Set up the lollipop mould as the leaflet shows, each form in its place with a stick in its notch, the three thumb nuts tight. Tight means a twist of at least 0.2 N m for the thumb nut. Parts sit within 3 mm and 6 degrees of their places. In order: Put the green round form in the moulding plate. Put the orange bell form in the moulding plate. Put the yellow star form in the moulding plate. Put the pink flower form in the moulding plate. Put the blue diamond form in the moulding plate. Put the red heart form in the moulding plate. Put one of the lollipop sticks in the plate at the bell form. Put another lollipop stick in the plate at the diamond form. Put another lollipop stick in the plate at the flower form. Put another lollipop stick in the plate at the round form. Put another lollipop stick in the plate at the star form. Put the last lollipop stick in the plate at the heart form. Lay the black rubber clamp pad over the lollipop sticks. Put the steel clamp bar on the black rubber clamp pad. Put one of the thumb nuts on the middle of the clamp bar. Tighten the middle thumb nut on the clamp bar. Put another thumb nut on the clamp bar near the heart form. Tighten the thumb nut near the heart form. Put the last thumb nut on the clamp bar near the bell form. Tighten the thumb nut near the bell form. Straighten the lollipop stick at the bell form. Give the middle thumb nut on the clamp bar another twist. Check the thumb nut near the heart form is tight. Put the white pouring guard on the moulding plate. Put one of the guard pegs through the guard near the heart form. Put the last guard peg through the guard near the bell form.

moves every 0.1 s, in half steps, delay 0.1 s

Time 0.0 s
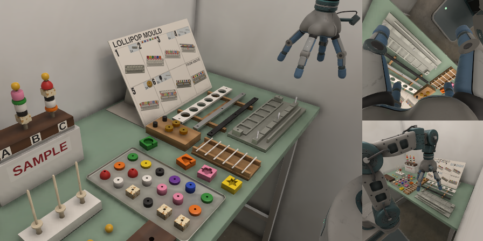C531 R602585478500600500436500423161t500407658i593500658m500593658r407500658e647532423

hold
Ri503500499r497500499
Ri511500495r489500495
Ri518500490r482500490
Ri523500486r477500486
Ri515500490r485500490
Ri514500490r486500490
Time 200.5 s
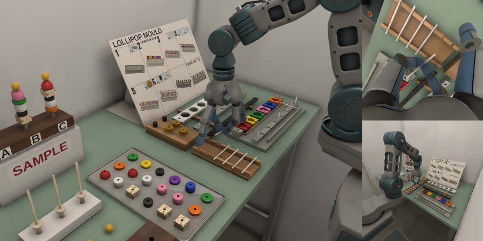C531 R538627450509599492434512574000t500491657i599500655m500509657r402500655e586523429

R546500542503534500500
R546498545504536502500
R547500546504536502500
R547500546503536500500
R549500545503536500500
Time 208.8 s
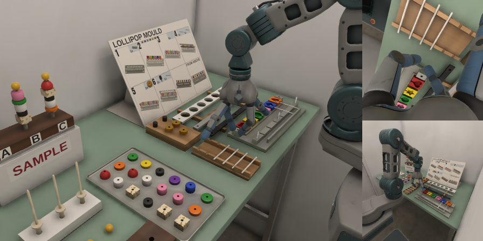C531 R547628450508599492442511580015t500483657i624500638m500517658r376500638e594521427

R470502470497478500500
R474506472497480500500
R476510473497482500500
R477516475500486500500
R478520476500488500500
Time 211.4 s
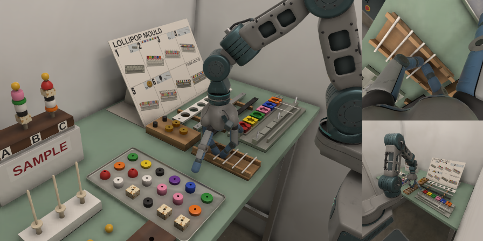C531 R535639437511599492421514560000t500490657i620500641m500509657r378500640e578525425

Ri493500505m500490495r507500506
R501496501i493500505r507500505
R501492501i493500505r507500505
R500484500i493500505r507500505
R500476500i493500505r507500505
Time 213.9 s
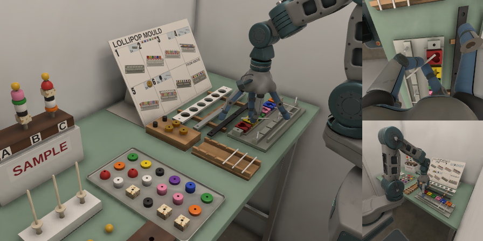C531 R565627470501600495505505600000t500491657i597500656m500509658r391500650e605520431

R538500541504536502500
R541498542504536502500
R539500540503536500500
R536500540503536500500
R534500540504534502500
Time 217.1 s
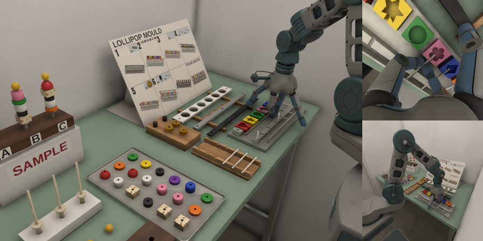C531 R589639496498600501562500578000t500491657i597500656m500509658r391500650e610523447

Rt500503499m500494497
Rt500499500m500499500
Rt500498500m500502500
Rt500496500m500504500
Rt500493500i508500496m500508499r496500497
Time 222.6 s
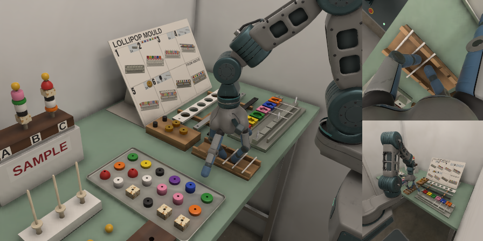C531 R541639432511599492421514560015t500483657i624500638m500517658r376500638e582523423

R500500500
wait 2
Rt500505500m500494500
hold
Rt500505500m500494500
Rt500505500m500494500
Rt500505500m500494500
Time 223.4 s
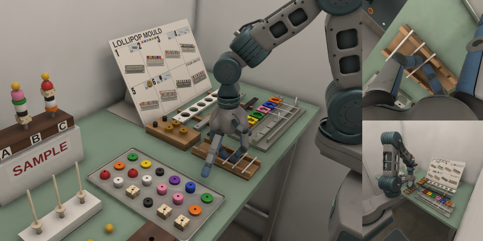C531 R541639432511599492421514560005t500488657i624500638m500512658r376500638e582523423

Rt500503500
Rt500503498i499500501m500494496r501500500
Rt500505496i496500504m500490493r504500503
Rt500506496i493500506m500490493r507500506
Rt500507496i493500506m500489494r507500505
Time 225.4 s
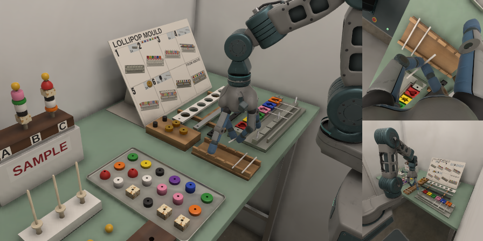C531 R547627441508599491438512577000t500491657i606500652m500509658r402500655e596520423

R529500538504534502500
R531498540504536502500i495500503
R529498538504536502500i494500503
R529500538503536500500
R529500538503536500500e521500511
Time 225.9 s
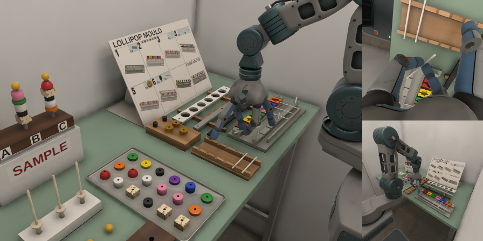C531 R554626450505600492463509592000t500491657i601500654m500509658r402500655e601519424

R531500540506538500500
R531500540506536500500
R527500538504536502500
R528500540504536502500
R529500538504536502500
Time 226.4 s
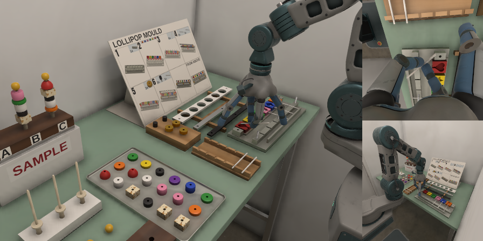C531 R562626460502600495496505600000t500491657i598500656m500509658r402500655e605519426

R528500537503536500500
R528500537503538500500
R529500538504536502500
R531500537504536502500
R528500534504534502500
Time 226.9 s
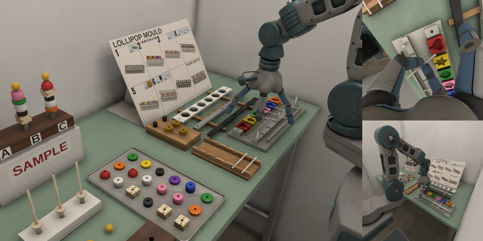C531 R570626472499600498533502594000t500491657i598500656m500509658r402500655e608519428

R525500534503532500500
R523500531503528500500
R521502529503526500500
R521508529503520500500
R521518529503512500500
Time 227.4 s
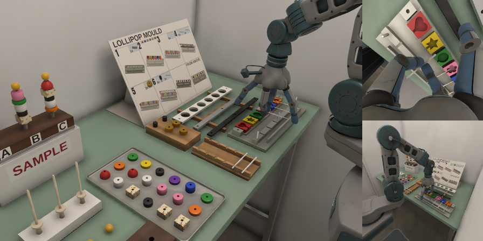C531 R576627480498600500556501583000t500491657i598500656m500509658r402500655e609519430

R520524528503508500500
R517524522
R512524516
R507524510500500500500
R503520503
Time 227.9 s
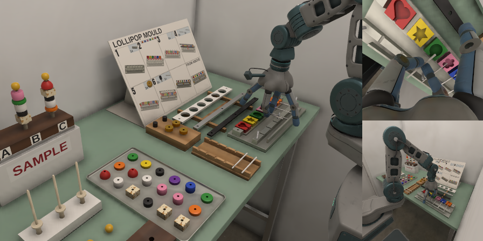C531 R581633486498600502562500579000t500491657i598500656m500509658r402500655e608521437

R500514500
R499508499
hold
R500502500
hold
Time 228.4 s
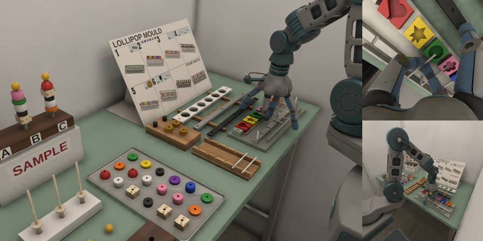C531 R581636487498600502562500579000t500491657i598500656m500509658r402500655e607521439

R500500500
R500500500
R500502500
R500504500
R501506499
R501506499
R500506500
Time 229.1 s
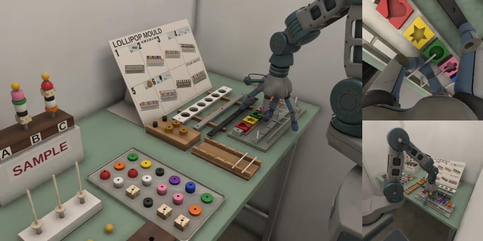C531 R581637486498600502562500579000t500491657i598500656m500509658r402500655e607522440

R500506500
R500506500
R500504500
hold
hold
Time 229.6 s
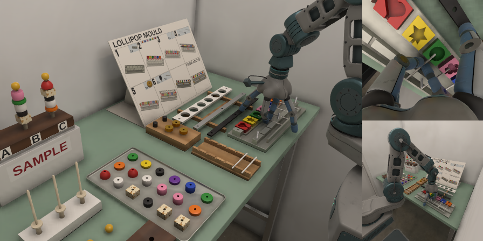C531 R581639487498600502562500579000t500491657i598500656m500509658r402500655e606522441

Rt500504498m500491496
Rt500501499m500497498
Rt500499500m500501500
Rt500497500m500503500
Rt500495500m500505500
Rt500492500i513500493m500508499r488500494
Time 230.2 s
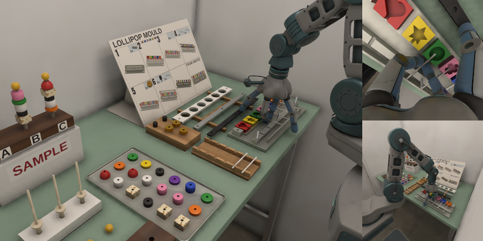C531 R581639487498600502562500579004t500489657i598500656m500511658r402500655e606522441

Rt500495500i515500491m500506499r482500489
Ri518500488m500503500r485500491
Ri514500490r486500490
Ri511500492r491500493
Ri507500494r492500494
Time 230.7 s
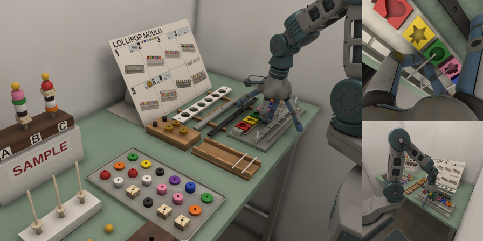C531 R581639487498600502562500579016t500483657i618500643m500517658r383500644e606522441

Ri504500496r494500495
hold
R500498500
R500490500
R499478499
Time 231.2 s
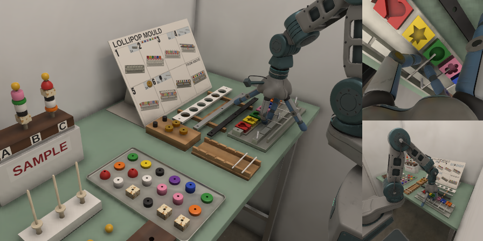C531 R581638487498600502562500579016t500483657i624500639m500517658r376500638e607522440

R492464488500498500500
R487456477499492501500
R479460462497484500500
R474472453496476498500
R471488453496468498500
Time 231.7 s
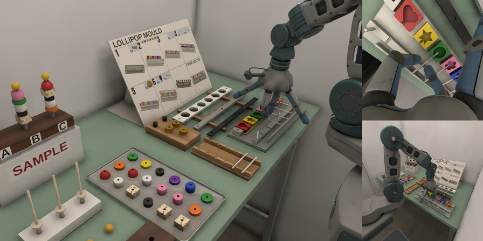C531 R578629481498600501555501583016t500483657i624500638m500517658r376500638e609519430

R474496459496466498500
R475500461496464498500
R475500458496464498500
R475500458496464498500e500498494
R475500461497464500500
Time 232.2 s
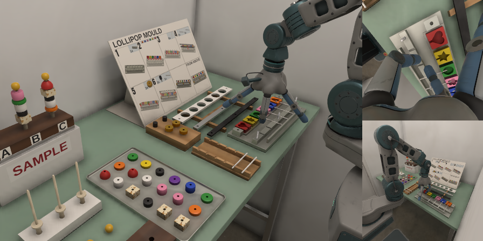C531 R571628469500600497525503597016t500483657i624500638m500517658r376500638e609519427

R476500462497464500500
R476500459496466498500
R475500458496466498500
R476498459496464498500
R476498459496464498500
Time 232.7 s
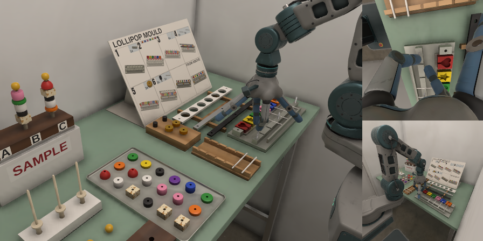C531 R565628459502600495496505600016t500483657i624500638m500517658r376500638e607519425

R475500458494464500500
R475500458494464500500
R476500459497466500500
R476500462497466500500
R478500464496466498500
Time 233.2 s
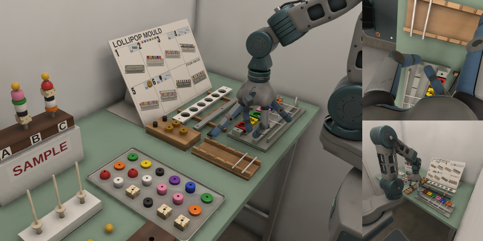C531 R558628447505600493460509591016t500483657i624500638m500517658r376500638e604519422

R478500464496468498500
R477500466497472500500
R479500468497472500500
R482500468497474500500
R484502471497476500500
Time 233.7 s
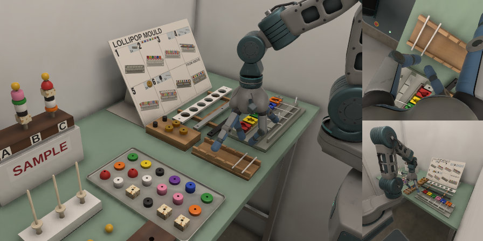C531 R552628437508599492436512576016t500483657i624500638m500517658r376500638e600519421

R484502474497476500500
R486500475497478500500
R486502475499482499500
R487510477499486499500
R487520480
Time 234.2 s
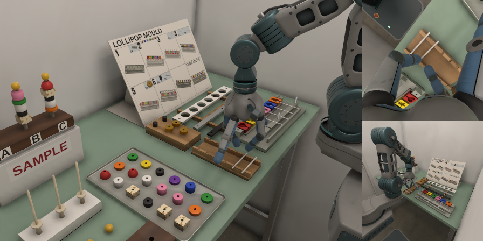C531 R549628430511599492423514562016t500483657i624500638m500517658r376500638e595520419

R489526485500496500500
R492528488
R496528493
R499526496
R499522499
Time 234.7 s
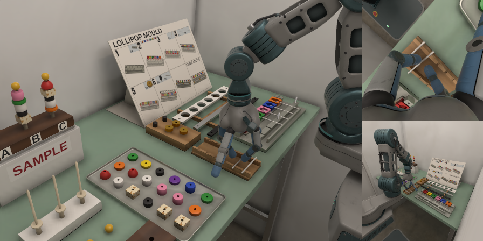C531 R546635427512599492421514559016t500483657i624500638m500517658r376500638e590521420

R500518500
R500512500
R501508501
R500504500
R500502500
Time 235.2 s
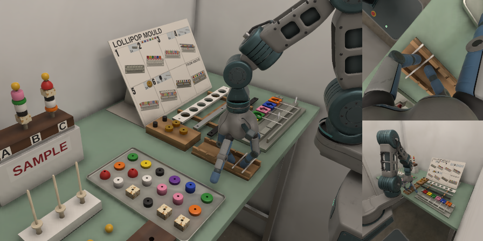C531 R546639427511599492421514560016t500483657i624500638m500517658r376500638e586521420

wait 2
Rt500505500m500494500
hold
Rt500505500m500494500
Rt500505500m500494500
Rt500505500m500494500
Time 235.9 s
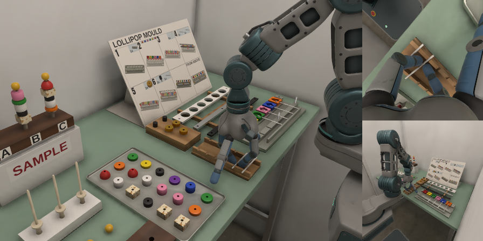C531 R546639427511599492421514560005t500488658i624500638m500511658r376500638e586521420

Rt500505500
Rt500502498m500495497
Rt500505496i497500502m500491494r503500503
Rt500506496i493500506m500489493r507500506
Rt500507497r507500506
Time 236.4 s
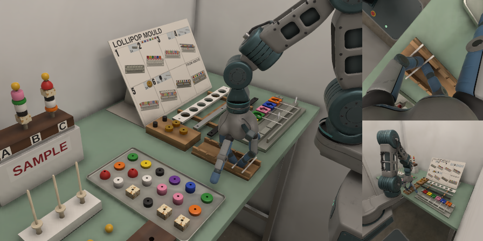C531 R546639427511599492421514560000t500490657i623500639m500509658r376500638e586521420

Ri493500505r507500506
R500496500i493500505r507500505
R500492500i493500505r507500505
R500484500i493500505r507500505
R500478500i493500505r507500505
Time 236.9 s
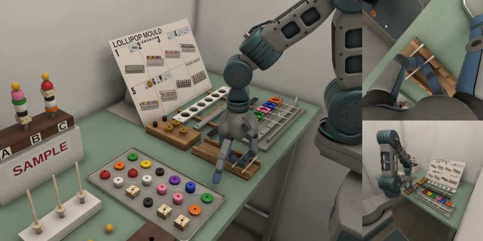C531 R546639427511599492421514560000t500491658i613500647m500509658r387500647e587521420

R501472501i493500504r507500505
R503466503500502500500i493500504r504500503
R505462509500506500500i494500503r501500500
R508462515500508500500i494500503r497500498
R509470519500514500500
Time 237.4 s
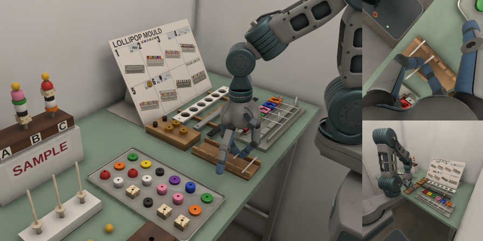C531 R547629428511599492422513562000t500491658i602500654m500509658r394500652e595519419

R512484522500520500500i496500502r497500498
R513496526503524500500
R516500529503528500500
R517500531503532500500
R518500535503534500500
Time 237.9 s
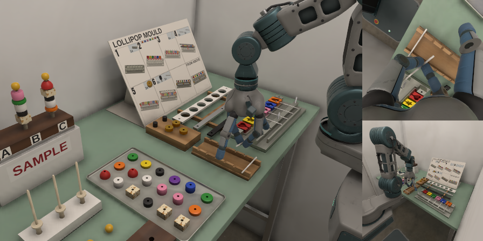C531 R550626435508599491437512577000t500491658i598500656m500509658r391500650e600519420

R518500535504534502500
R518500535504536502500
R520500536504536502500
R520500536504536502500
R520500533503536500500
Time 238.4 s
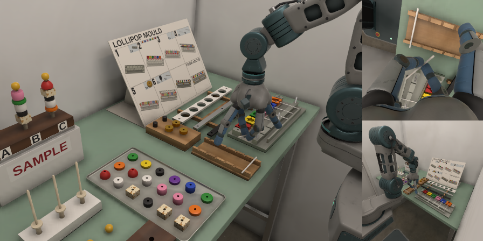C531 R555626444504600492466509594000t500491658i598500656m500509658r391500650e603519421

R521500535503536500500
R520500536506536500500
R520500536506536500500
R518500535504536502500e512500510
R518500535504536502500
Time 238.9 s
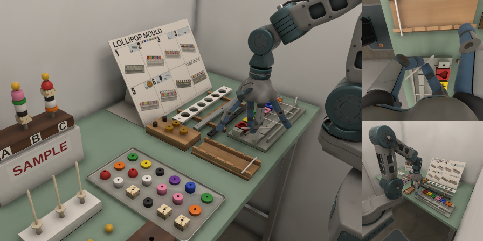C531 R560626453502600495496505600000t500491658i598500656m500509658r391500650e605519421

R520500536504536502500
R518500535504536502500
R518500535503536500500
R520500536503536500500
R518500532504534502500
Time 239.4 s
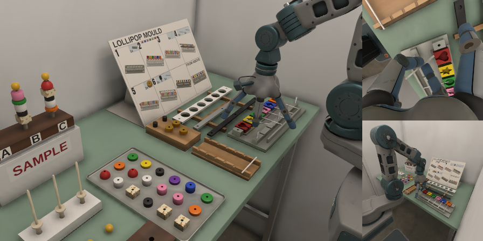C531 R565627463499600497530503596000t500491658i598500656m500509658r391500650e607519424

R517500531504532502500
R517500528503528500500
R516500526503526500500
R513506526503522500500
R514516528503514500500
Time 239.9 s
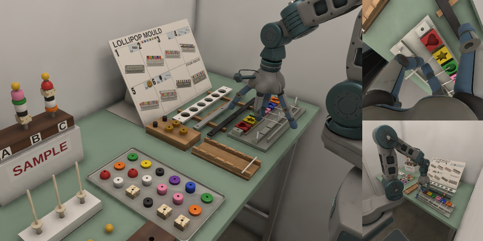C531 R569627471498600501556500583000t500491658i598500656m500509658r391500650e608519425

R514524528501508501500
R513526523
R509526516
R504524507
R501520501
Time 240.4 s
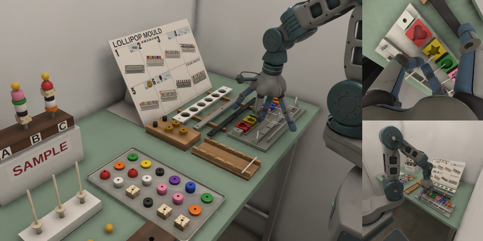C531 R573632477498600501562500579000t500491658i598500656m500509658r391500650e605520432

R500516500
R500510500
hold
R500500500
hold
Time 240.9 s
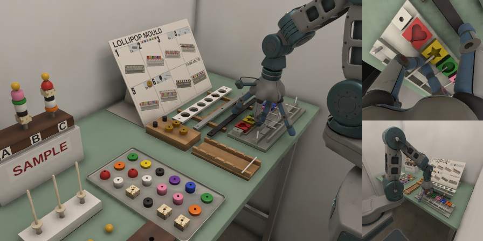C531 R573636478498600502562500579000t500491658i598500656m500509658r391500650e604520434

hold
R497500500500502500500
R497502500
R497506500
hold
R500506500
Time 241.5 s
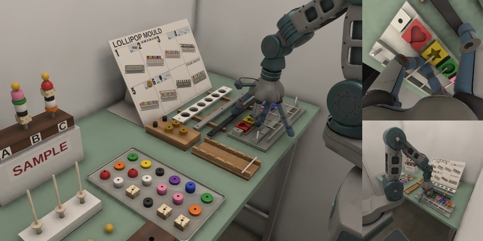C531 R572637478498600502562500578000t500491658i598500656m500509658r391500650e603521435

R500506500
R500506500
hold
R499502499
R499502499
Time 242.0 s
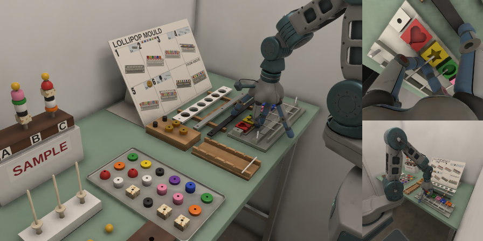C531 R572638478498600502562500578000t500491657i598500656m500509658r391500650e603521436

hold
hold
R501500499
hold
hold
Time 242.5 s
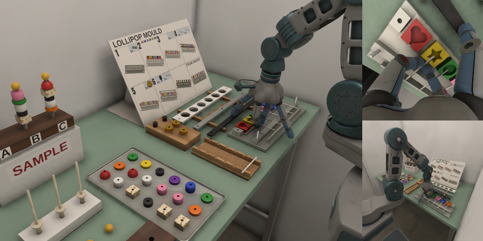C531 R573638477498600502562500578000t500491657i598500656m500509658r391500650e603521436

hold
Rt500503498m500495497
Rt500499500m500501500
Rt500498500m500502500
Rt500496500m500504500
Rt500492500i508500496m500507499r496500497
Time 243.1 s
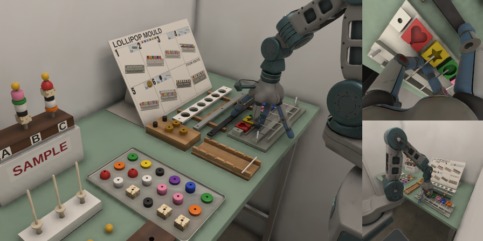C531 R572638477498600502562500578003t500490657i598500656m500511658r391500650e603521436

Rt500494500i515500491r493500495
Ri520500487
Ri516500489m500501500r494500495
Ri513500491r494500495
Rr494500495
